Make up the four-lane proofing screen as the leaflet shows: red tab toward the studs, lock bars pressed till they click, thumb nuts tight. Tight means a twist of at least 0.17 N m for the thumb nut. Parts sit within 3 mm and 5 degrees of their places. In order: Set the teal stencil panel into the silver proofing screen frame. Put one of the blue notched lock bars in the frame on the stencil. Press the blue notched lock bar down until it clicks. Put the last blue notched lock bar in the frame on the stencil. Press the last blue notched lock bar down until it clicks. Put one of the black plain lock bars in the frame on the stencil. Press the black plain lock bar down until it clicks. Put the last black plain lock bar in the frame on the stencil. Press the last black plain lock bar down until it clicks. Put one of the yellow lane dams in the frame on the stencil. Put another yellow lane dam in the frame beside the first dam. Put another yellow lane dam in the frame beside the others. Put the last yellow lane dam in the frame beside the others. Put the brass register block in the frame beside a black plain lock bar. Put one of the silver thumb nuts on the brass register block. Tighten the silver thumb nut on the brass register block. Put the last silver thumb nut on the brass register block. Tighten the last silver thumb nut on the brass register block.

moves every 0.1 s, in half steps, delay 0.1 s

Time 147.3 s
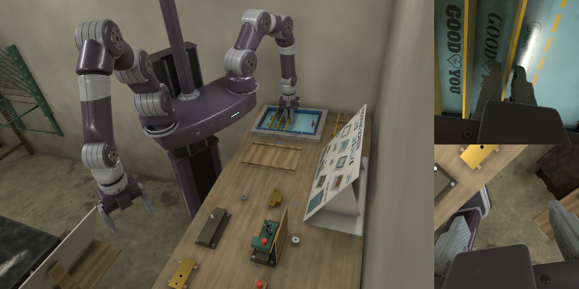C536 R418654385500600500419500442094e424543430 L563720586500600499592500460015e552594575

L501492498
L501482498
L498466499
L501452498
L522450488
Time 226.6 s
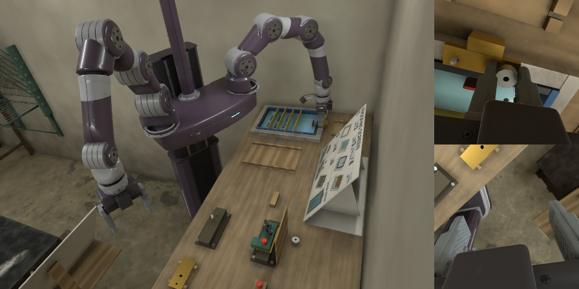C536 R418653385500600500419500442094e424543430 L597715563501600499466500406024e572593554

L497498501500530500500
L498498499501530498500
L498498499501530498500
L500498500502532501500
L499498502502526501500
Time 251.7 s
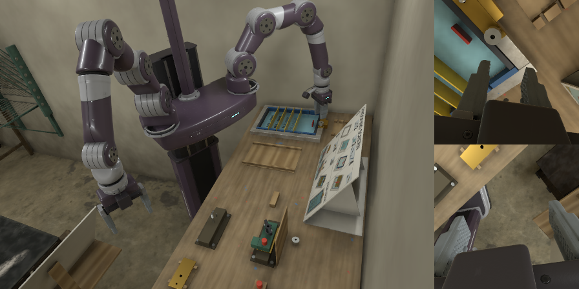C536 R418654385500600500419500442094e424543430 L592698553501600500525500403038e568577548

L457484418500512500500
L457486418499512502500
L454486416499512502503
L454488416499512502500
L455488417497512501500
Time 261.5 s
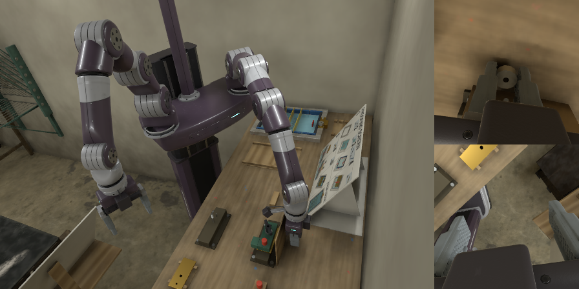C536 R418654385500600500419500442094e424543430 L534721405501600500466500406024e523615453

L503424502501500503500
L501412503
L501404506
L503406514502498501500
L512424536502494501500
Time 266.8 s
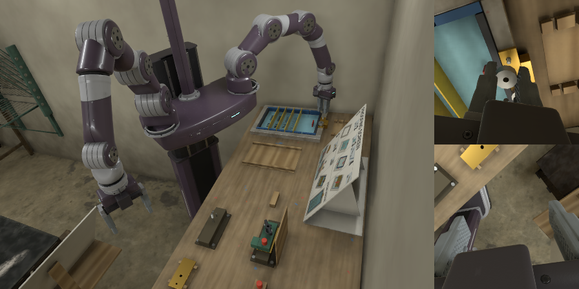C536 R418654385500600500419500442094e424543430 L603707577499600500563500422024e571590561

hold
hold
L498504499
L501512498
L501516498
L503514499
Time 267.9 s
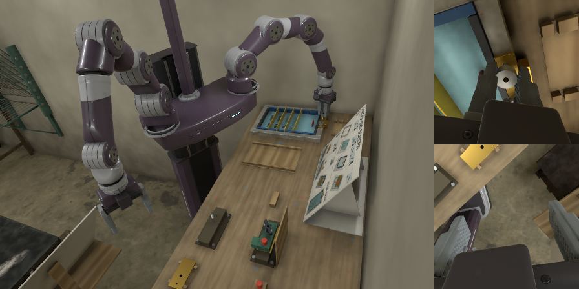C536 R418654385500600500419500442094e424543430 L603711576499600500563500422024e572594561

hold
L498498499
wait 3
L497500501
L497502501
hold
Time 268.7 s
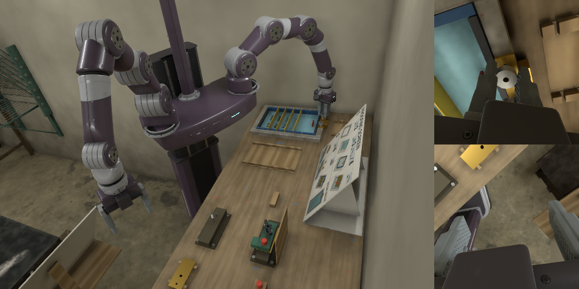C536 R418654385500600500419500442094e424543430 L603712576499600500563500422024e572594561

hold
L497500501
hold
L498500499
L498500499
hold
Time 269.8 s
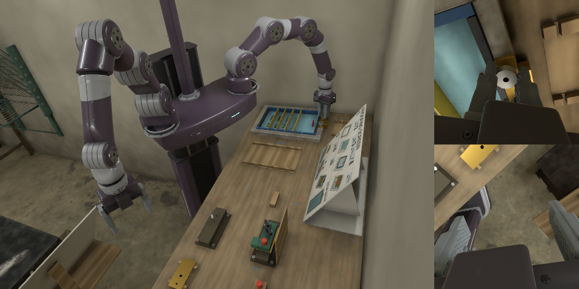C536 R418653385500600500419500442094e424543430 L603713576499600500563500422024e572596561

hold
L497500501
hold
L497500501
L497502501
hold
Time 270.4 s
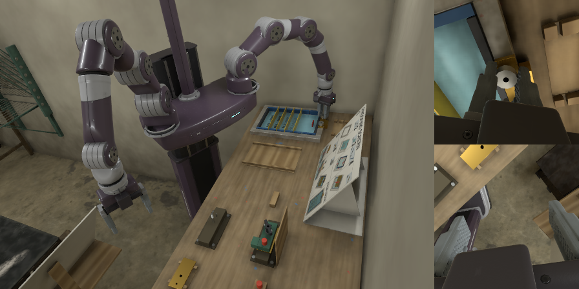C536 R418654385500600500419500442094e424543430 L603714576499600500563500422024e572596561

L500500500
L498500499
L500500500
L497498501
hold
hold
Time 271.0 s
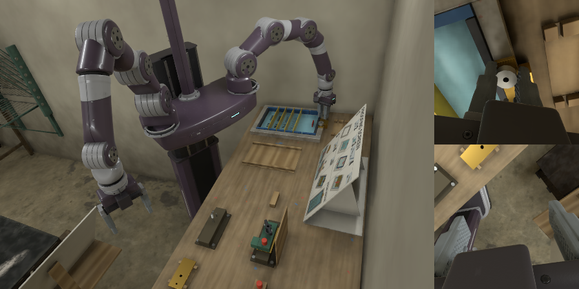C536 R418654385500600500419500442094e424543430 L603715576499600500563500422024e572597561

hold
hold
hold
L497498501500500500504
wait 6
L499498502500506500500
L499498502500518500500
L499498502500528500500
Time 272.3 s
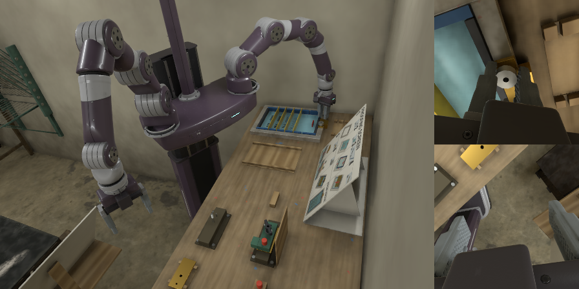C536 R418654385500600500419500442094e424543430 L603715576499600500560500420024e572597561

L497498501500532500500
L497498501500532500500
L497498501500530500500
L497498501500530500500
L497498501500530500500
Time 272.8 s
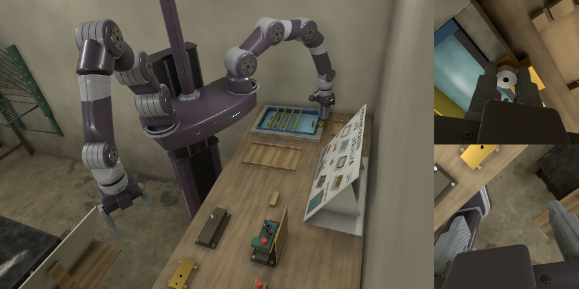C536 R418654385500600500419500442094e424543430 L603715576499600500535500406024e572597561

L497498501500530500500
L497498501500530500500
L497498501500530500500
L497498501500530500500
L497498501500530500500
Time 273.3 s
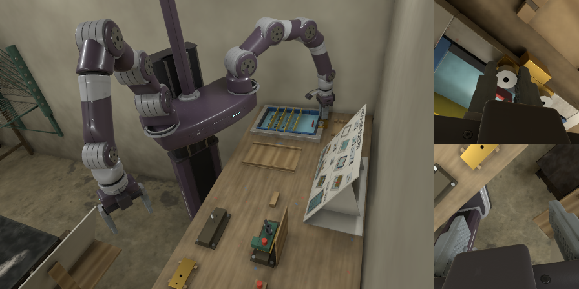C536 R418654385500600500419500442094e424543430 L603715576499600500507500400024e572597561

L497498501500532500500
L497498501500532500500
L497498501500530500500
L497498501500530500500
L497498501498530499500
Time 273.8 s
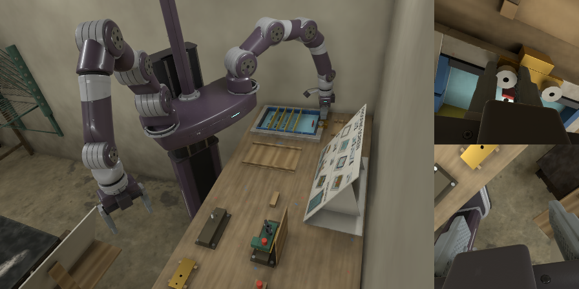C536 R418654385500600500419500442094e424543430 L603715576499600500477500403024e573597561

L497498501498522499500
L497498501500510500500
hold
hold
L497498501500506500500
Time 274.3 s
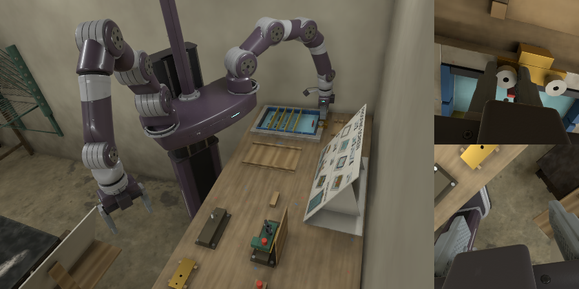C536 R418654385500600500419500442094e424543430 L603715576500600500464500407024e572597561

L497498501500532500500
L497498501500560500500
L497498501500574500500
L497498501500576500500
L497498501500576500500
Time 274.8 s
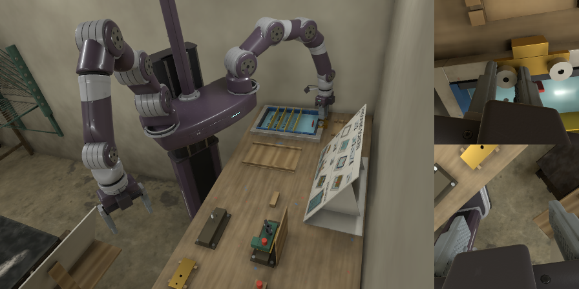C536 R418654385500600500419500442094e424543430 L603715576500600500427500432024e572597561

L497498501500576500500
L497498501500576500500
L497498501500576500500
L496498502500576500500
L496498502500576500500
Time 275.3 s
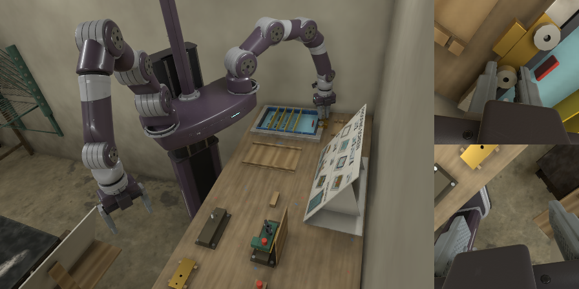C536 R418654385500600500419500442094e424543430 L603715576500600500400500498024e572597561

L497498501499576502500
L497498501500572500500
L497498501500544500500
L497498501500514500500
L497498501500502500500
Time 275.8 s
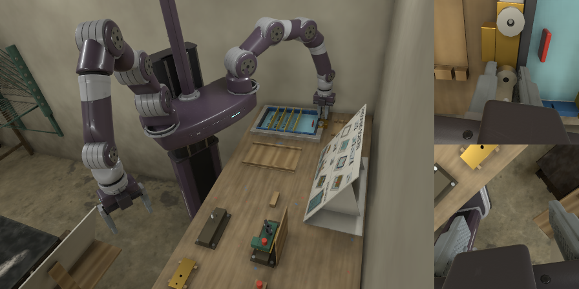C536 R418654385500600500419500442094e424543430 L603715576499600500414500551024e572597561

hold
L497498501500500500515
L497498501500500500514
hold
hold
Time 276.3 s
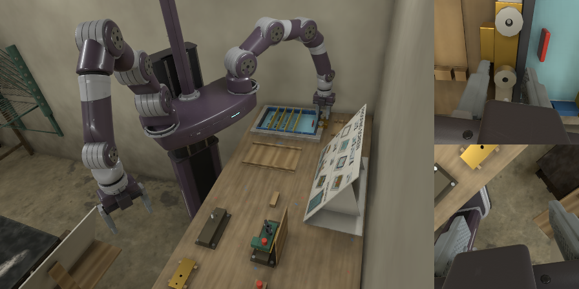C536 R418654385500600500419500442094e424543430 L603715576499600500414500551038e572597561

hold
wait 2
L500498500500472500500
L500498500500426500500
L499498502500394500500
L497498501500382500500
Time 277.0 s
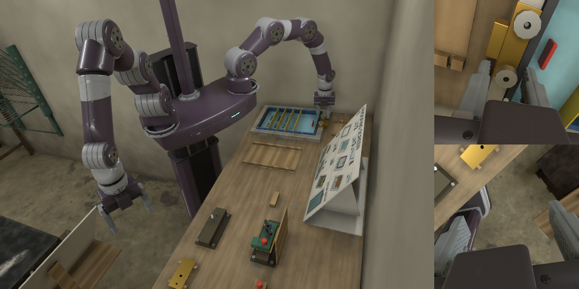C536 R418654385500600500419500442094e424543430 L603715576499600500402499517038e572597561

L498498499502380501500
L498498499502382501500
L499498502501382498500
L499498502501382498500
L498498499500382500500
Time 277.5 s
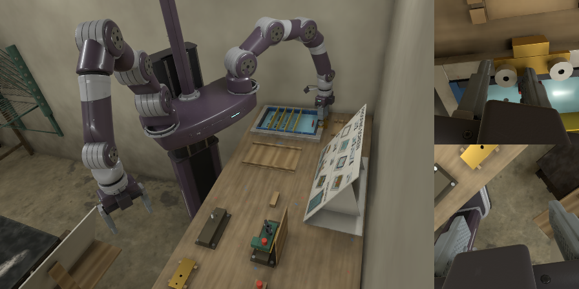C536 R418654385500600500419500442094e424543430 L603715576500600500442500418038e572597561

L498498499500382500500
L499498502500382500500
L499498502500382500500
L498498499500382500500
L498498499500382500500
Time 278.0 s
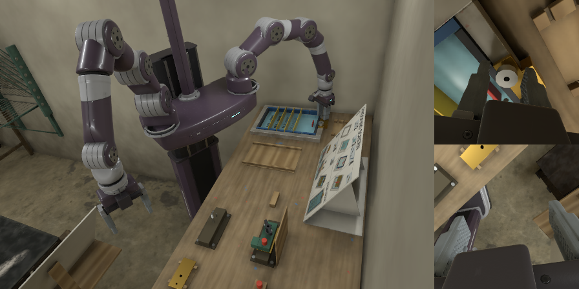C536 R418654385500600500419500442094e424543430 L603715576499600500548500412038e572597561

L500498500500408500500
L500500500500456500500
L497500501500490500500
L497498501
hold
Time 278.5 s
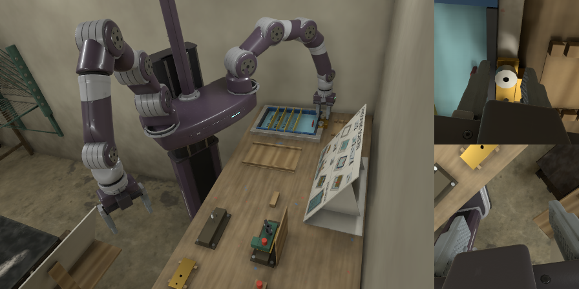C536 R418654385500600500419500442094e424543430 L603715576499600500586501449038e572597561

L498498499
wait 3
L498498499500500500493
hold
L497498501500500500493
L499498502
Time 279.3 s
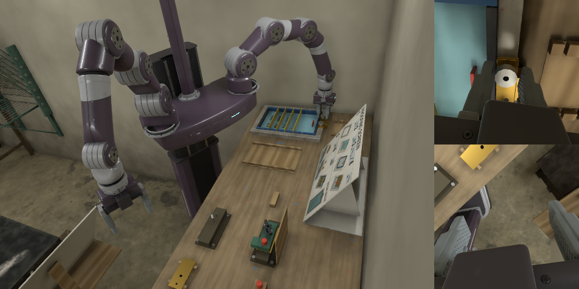C536 R418654385500600500419500442094e424543430 L603715576499600500586501449031e572597561

L499498502500500500493
hold
hold
hold
L498498499500500500493
L498498499500500500504
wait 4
L497498501500518500500
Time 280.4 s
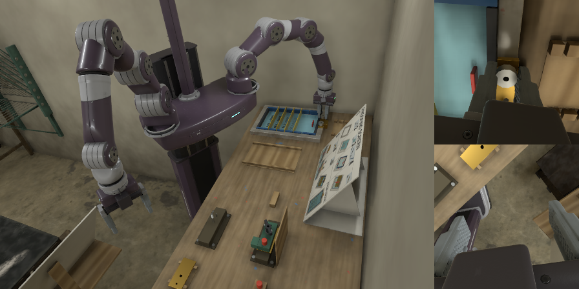C536 R418653385500600500419500442094e424543430 L603715576499600500586501449024e572597561

L497498501500550500500
L498498499500572500500
L498498499500578500500
L498498499498578499500
L497498501500578500500
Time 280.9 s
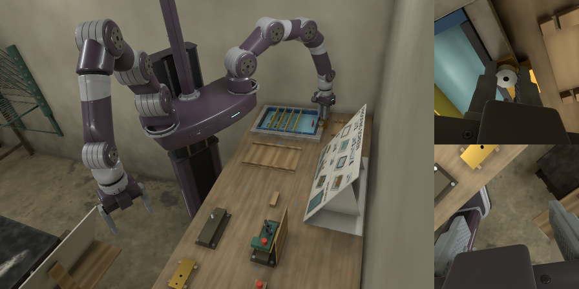C536 R418653386500600500419500442094e424543430 L603715576499600500547501412024e572597561

L497498501500578500500
L498498499500578500500
L498498499500578500500
L498498499500580500500
L499498502500580500500
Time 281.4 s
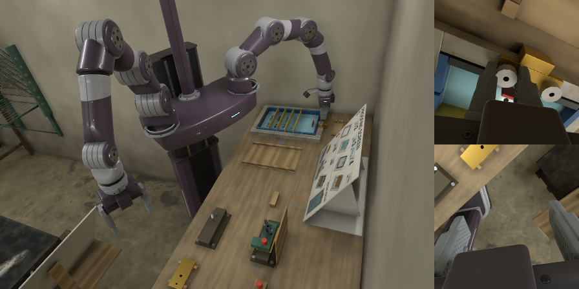C536 R418653386500600500419500442094e424543430 L603715576500600500474500403024e572597561

L499498502499578502500
L499498502500578500500
L498498499500578500500
L498498499500578500500
L498498499498578499500
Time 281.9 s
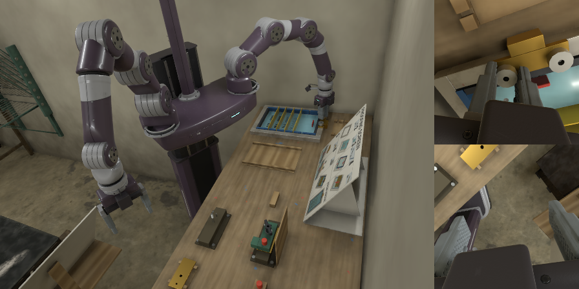C536 R418653385500600500419500442094e424543430 L603715576499600500416500446024e573597561

L498498499498578499500
L498498499500580500500
L498498499500580500500
L498498499500578500500
L497498501500578500500
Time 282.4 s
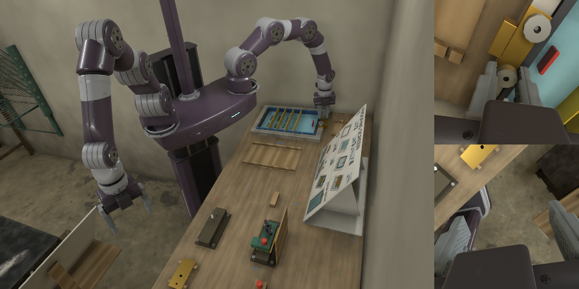C536 R418653385500600500419500442094e424543430 L603715576500600500402500518024e572597561

L497498501500562500500
L497498501500530500500
hold
hold
L497498501500500500514
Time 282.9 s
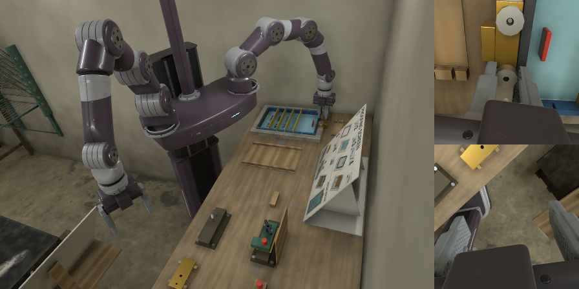C536 R418654385500600500419500442094e424543430 L603715576500600500414500552024e572597561

hold
hold
hold
hold
L500498500500474500500
L500498500500426500500
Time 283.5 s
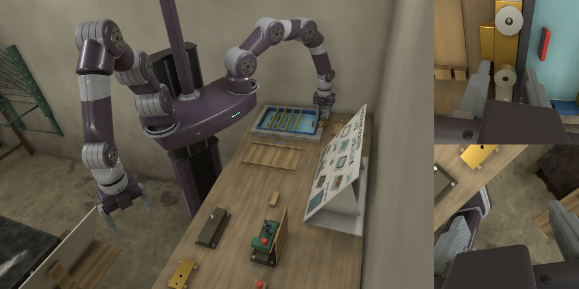C536 R418654385500600500419500442094e424543430 L603715576500600500413499549038e572597561

L498498499500392500500
L498498499500382500500
L498498499502382501500
L497498501502382501500
L497498501500380500500
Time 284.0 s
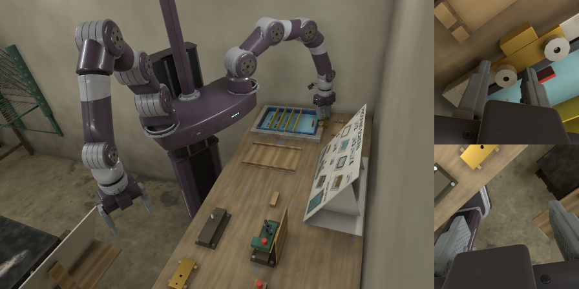C536 R418654385500600500419500442094e424543430 L603715576499600500412499452038e573597561

L500498500500382500500
L500498500502382501500
L498498499502382501500
L497498501501382498500
L497498501501382498500
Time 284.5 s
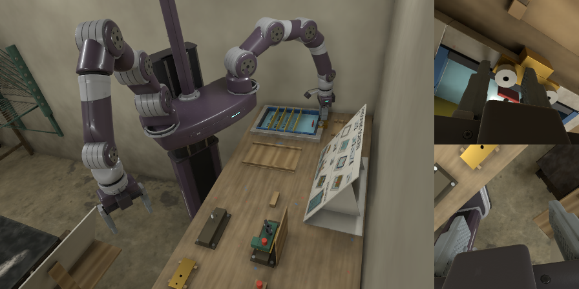C536 R418654385500600500419500442094e424543430 L603715576499600500505500400038e573597561

L498498499500382500500
L500498500500380500500
L500498500500408500500
L497498501500456500500
hold
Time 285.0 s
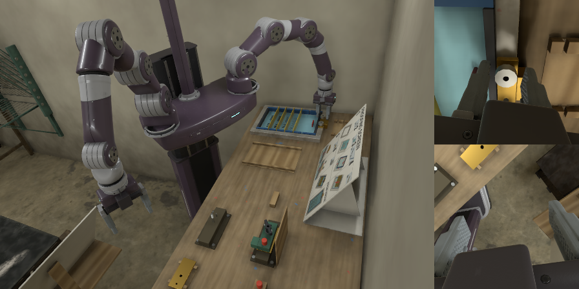C536 R418654385500600500419500442094e424543430 L603715576499600500585501447038e572597561

L500498500
hold
hold
hold
L497500501500500500493
hold
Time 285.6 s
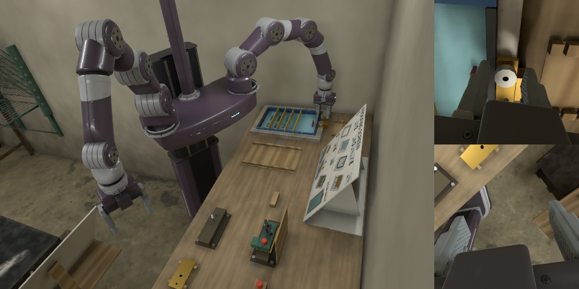C536 R418654385500600500419500442094e424543430 L603715576499600500586501448034e572597561

L498498499500500500493
L498498499500500500493
L498498499500500500493
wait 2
L499498502500500500493
L499498502500500500504
hold
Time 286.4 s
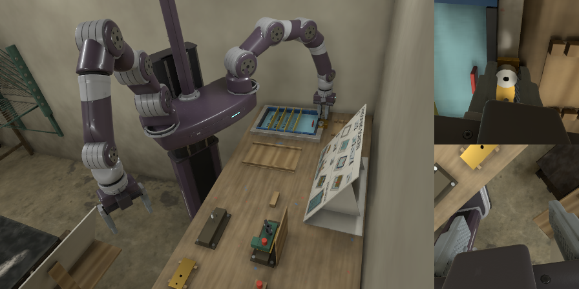C536 R418654385500600500419500442094e424543430 L603715576499600500586501448024e572597561

hold
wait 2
L500498500500518500500
L500498500500550500500
L500498500498572499500
L497498501498578499500
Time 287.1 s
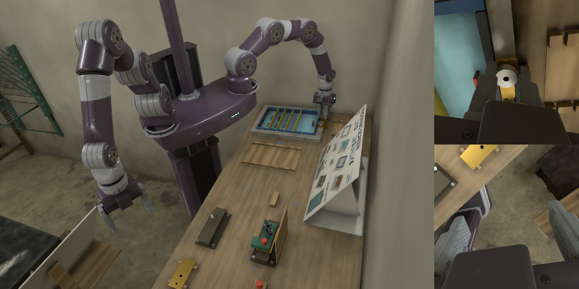C536 R418654385500600500419500442094e424543430 L603715576499600500570501429024e573597561

L497498501501578498500
L497498501500578500500
L498498499500578500500
L498498499500578500500
L498498499500578500500
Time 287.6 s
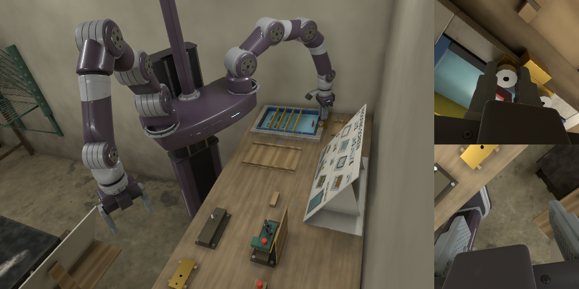C536 R418653385500600500419500442094e424543430 L603715576499600500504500400024e572597561

L497498501500580500500
L497498501500580500500
L497498501500578500500
L497498501500578500500
L498498499499578502500
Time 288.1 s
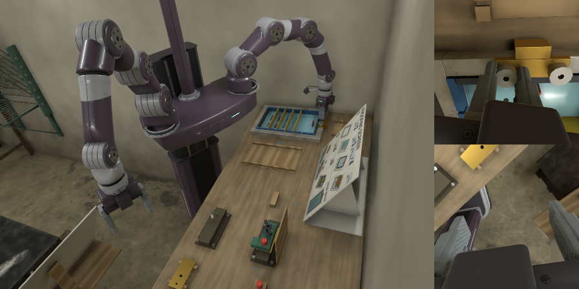C536 R418654385500600500419500442094e424543430 L603715576499600501435500424024e572597561

L498498499499578502500
L498498499498578499500
L497498501498578499500
L497498501500580500500
L497498501500580500500
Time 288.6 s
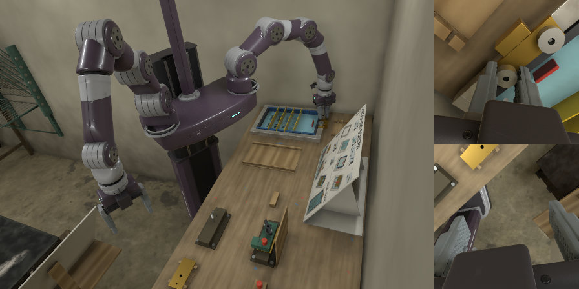C536 R418653385500600500419500442094e424543430 L603715576500600500401500489024e573597561

L498498499500578500500
L498498499500578500500
L498498499500560500500
L498498499500528500500
L497498501500508500500
